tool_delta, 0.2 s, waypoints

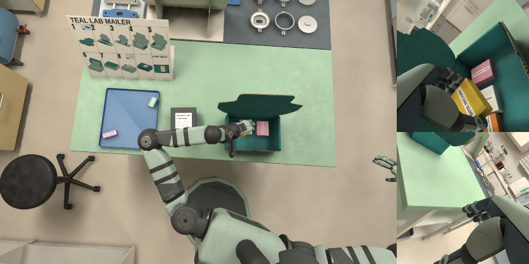R 796 971 11, -10 98 14, -55 -17 82, 81, tips 12 -10 103, 18 88 105, 3 90 106, -11 90 102. L 212 988 179, 9 99 6, -90 11 -41, 55, tips 13 -6 104, 17 -74 105, 3 -74 105, -11 -74 102. Base. Camera 1964, 1 98 18, 100 -1 0

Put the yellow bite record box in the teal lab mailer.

R500500500500500498500t500500500i500501500m500500500 L539455530493502522486t501488500i500507500m500503500r500501500 B500500500
